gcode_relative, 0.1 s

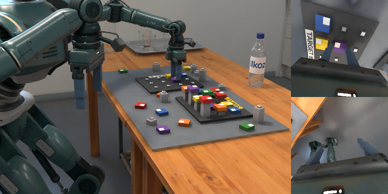R 355 -324 974, 0 0 -100, 0 -100 0, 110. L 460 462 787, 0 0 -100, 52 -85 0, 43. Base. Camera 678 -1183 1308, -20 92 -35, 98 21 0

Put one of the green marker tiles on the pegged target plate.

T2 G91 G1 X-15.4 Y7.2 Z11.0 A0.0 B0.0 C0.2 S43.1
